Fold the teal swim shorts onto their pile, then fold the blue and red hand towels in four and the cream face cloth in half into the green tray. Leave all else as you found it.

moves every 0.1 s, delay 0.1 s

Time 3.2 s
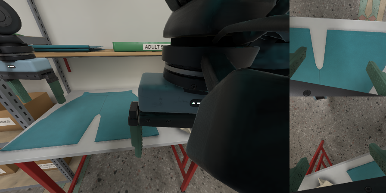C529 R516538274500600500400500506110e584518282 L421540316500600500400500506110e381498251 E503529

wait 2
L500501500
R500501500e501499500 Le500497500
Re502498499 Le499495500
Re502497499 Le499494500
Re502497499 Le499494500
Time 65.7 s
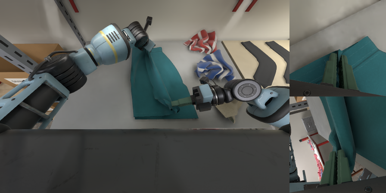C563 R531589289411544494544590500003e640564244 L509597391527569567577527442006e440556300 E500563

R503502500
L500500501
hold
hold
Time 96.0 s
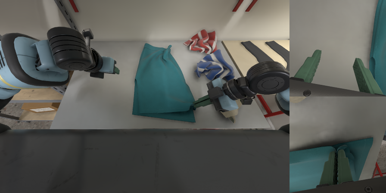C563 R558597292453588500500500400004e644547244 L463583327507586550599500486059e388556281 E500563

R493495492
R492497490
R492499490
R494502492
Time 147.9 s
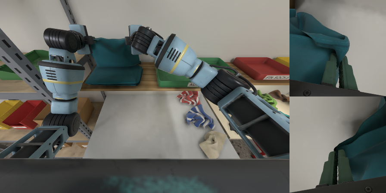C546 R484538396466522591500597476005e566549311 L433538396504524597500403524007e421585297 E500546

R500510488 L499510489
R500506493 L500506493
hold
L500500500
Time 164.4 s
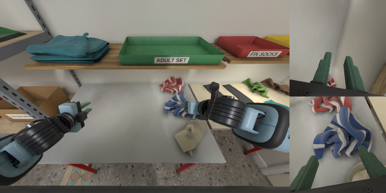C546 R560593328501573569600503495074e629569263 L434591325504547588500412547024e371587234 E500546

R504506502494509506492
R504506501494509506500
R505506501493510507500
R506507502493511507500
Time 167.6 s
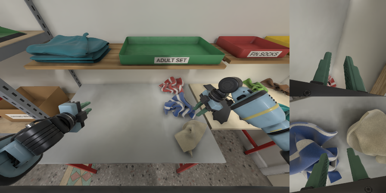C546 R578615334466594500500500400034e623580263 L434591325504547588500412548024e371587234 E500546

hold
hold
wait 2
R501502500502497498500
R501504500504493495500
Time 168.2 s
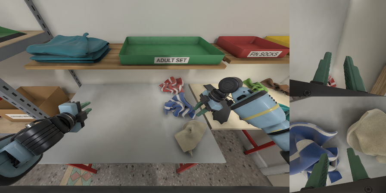C546 R578616334466594500499500400034e623580263 L434591325504547588500412548024e371587234 E500546

R501505500504492494500
R502505501505491494500
R502506501505490494500
R502507500506490493500
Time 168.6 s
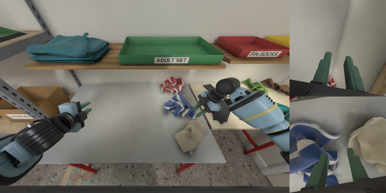C546 R579617334473596503511506401034e624580263 L434591325504547588500412548024e371587234 E500546

R501508500506490492500
R502509500506489492500
R501509501507489492500
R501510501507489492500
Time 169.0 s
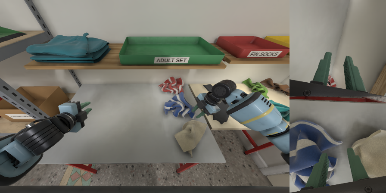C546 R580621334483598508528512405034e624580263 L434591325504547588500412548024e371587234 E500546

R501510501504488492500
R501510501501488492500
R500509501499489492500
R500510501498489492500
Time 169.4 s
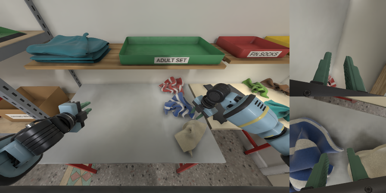C546 R580625334494599512546514412034e623580263 L434591325504547588500412548024e371587234 E500546

R501510502497490493500
R501509501497491493500
R501509501498491494500
R500508501498492495500
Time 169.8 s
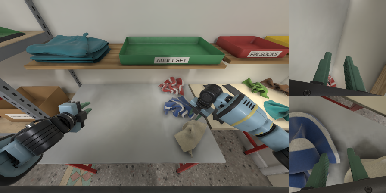C546 R580630335503600508560504420034e620581267 L434591325504547588500412548024e371587234 E500546

hold
R500501500500499499500
R500501500
hold
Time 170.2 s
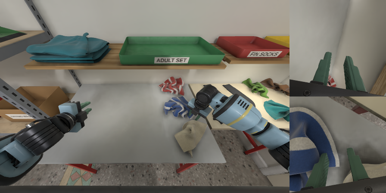C546 R580632335508599507565500424034e619581268 L434591325504547588500412547024e371587234 E500546

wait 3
R500502500
R500503500
hold
hold
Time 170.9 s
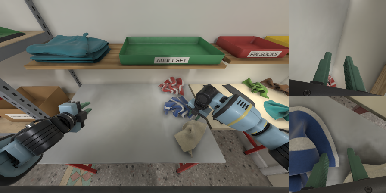C546 R580632336507599507565501424034e619581268 L434591325504547588500412547024e371587234 E500546

hold
R500502500501500501503
R500503500502500502496
R499502501503500502500
R499502501503500502494
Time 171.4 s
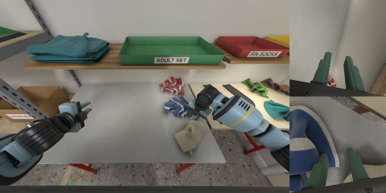C546 R580632336505599510565504424030e620581267 L434591325504547588500412547024e371587234 E500546

R500502500502500503500
R500502500502500503500
R499502501503500502500
R499502501503500502493
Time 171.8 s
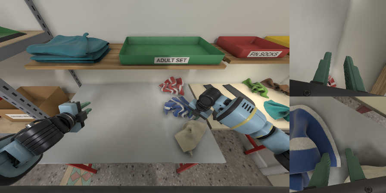C546 R580632336502599514565509425028e621581265 L434591325504547588500412547024e371587234 E500546

R499502502503500503500
R499502502503500503496
R498502502503500503500
R497502503503500503491
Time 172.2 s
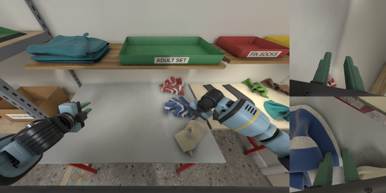C546 R580632336498598518565515425018e623582263 L434591325504547588500412547024e371587234 E500546

R495502505503500503491
R495501506503500502495
hold
R499502502501500501500
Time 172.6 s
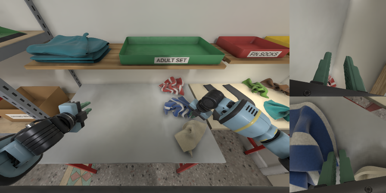C546 R578632338495597522564520426005e623582262 L434591325504547588500412547024e371587234 E500546

R500503501
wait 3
R500503500
hold
hold
R497497496502497497500
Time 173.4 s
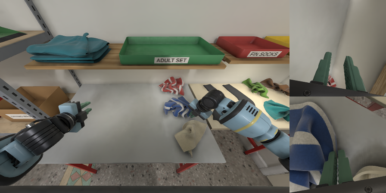C546 R578632338494597523564521426005e623582262 L434591325504547588500412547024e371587234 E500546

R494490492504494494500
R492486490505492493490
R491484491506492493500
R489482491506491493500
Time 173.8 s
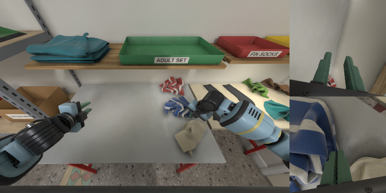C546 R575627335500596529572520433003e624581261 L434591325504547588500412547024e371587234 E500546

R489481491506491493500
R487479492506490494500
R486478493506488495500
R484477494506487497500
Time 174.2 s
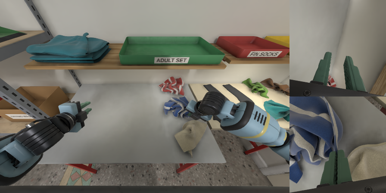C546 R570619331504592538582518446003e625579261 L434591325504547588500412547024e371587234 E500546

R482475495506486498500
R481474495506485499500
R479474495506484499500
R478472496506484499500
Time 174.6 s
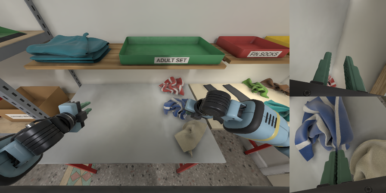C546 R562608328498588547592519467003e626576263 L434591325504547588500412547024e371587234 E500546

R477471496506484499500
R476470496507483499500
R475469496507483499500
R476467496507482499500
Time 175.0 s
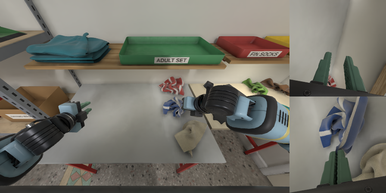C546 R552595327488584554598519493002e625573266 L434591325504547588500412547024e371587234 E500546

R477466496507482499500
R478464496508484499500
R478463497509485500500
R478461497510485501500
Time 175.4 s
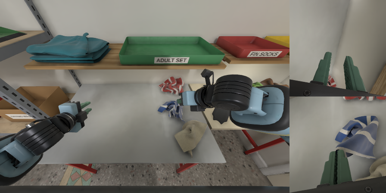C546 R542579325475577558597517519002e623568272 L434591325504547588500412547024e371587234 E500546

R479460497511486502500
R479457497511487502500
R479457497511487501500
R480456497511486501500
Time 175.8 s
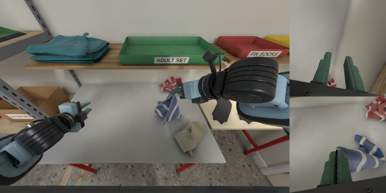C546 R532561323461567563590513541002e620563276 L434591325504547588500412547024e371587234 E500546

R481457497511486502500
R483456498511487502500
R484457498511487502500
R485457498511487501500
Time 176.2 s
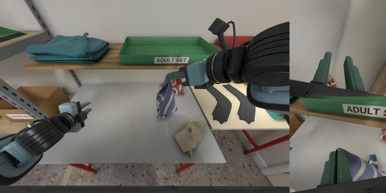C546 R524542322447555564580507560002e617556281 L434591325504547588500412547024e371587234 E500546

R487458498510488501500
R489459498508490503500
R491460499505493505500
R491460499504494505500
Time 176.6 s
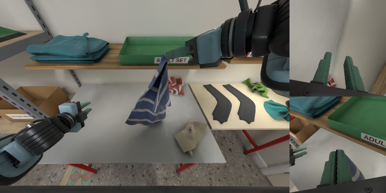C546 R519524321435545562569500572002e614549285 L434591325504547588500412547024e371587234 E500546

R491462499504494505500
R492464499504494504500
R494464499503495504500
R494465499503495504500
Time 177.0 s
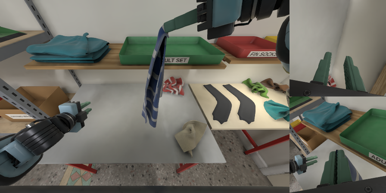C546 R516508321428537558563500578002e610542288 L434591325504547588500412548024e371587234 E500546

R495467500503495504500
R495468500503495504500
R496469499503496504500
R497471499503496504500
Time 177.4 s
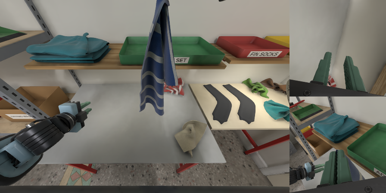C546 R513493320422531554557501582002e606536290 L434591325504547588500412547024e371587234 E500546

R498474500503496503500
R499484500
R499494500
R500499500500500501500
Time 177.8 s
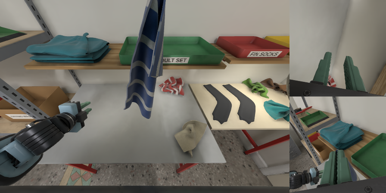C546 R513484320419526552553500585002e603532291 L434591325504547588500412547024e371587234 E500546

hold
hold
hold
hold
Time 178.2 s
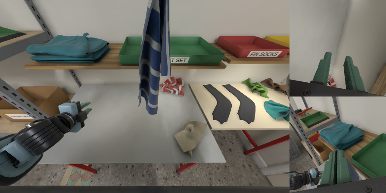C546 R513484320418526552554500584002e603532291 L434591325504547588500412548024e371587234 E500546

hold
hold
R500500500500499500500
hold
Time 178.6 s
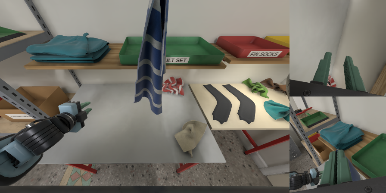C546 R513484320418526552553500584002e603532291 L434591325504547588500412548024e371587234 E500546

hold
hold
hold
hold
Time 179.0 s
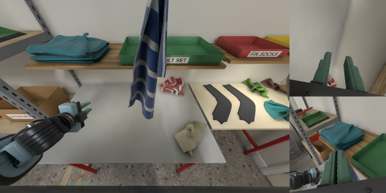C546 R513484320418526551553500585002e603532291 L434591325504547588500412548024e371587234 E500546

hold
hold
hold
hold
